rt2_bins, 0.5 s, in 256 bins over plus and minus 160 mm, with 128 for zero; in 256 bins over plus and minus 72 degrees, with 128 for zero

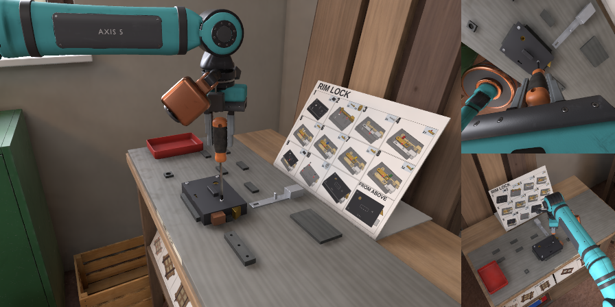R 716 -75 206, 1 -1 -100, 84 -54 1, 33. Camera 464 -708 478, 37 84 -41, 92 -40 0

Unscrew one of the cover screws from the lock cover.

0 126 128 128 128 129 162 201
